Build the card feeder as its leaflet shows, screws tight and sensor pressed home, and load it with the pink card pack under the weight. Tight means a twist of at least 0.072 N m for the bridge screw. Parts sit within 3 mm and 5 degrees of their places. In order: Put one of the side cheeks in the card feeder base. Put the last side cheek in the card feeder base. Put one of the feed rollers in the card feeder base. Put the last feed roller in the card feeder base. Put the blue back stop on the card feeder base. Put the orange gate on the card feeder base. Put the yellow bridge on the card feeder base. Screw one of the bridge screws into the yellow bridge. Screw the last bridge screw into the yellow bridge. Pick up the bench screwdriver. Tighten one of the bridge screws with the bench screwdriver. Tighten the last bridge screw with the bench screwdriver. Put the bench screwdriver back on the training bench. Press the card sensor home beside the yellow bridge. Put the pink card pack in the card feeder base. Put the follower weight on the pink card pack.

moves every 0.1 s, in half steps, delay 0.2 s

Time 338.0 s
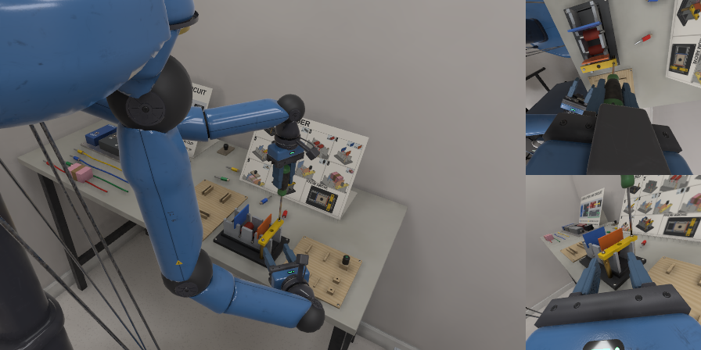C535 R519694441471508595596500530050e471644377 L523659472501600500582500557030e446601451

L500506500501594501500
L500506500501604501500
L500506503500606500500
L500506503500606500500
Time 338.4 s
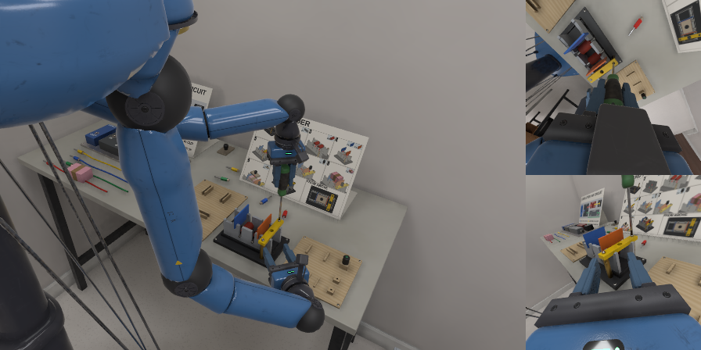C535 R519694441471508595596500530050e471644377 L524659472500600500600500502030e447601451

L501506501500606500500
L501506501501606501500
L501506501501606501500
L500506500500606500500
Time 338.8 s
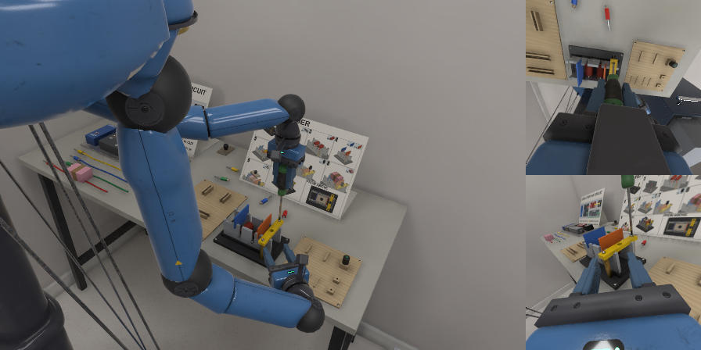C535 R519694441471508595596500530050e471644376 L524659472500600499571499430030e447600451

L500506500500608500500
L500506500501608499500
L500506500501606499500
L500504500500606500500
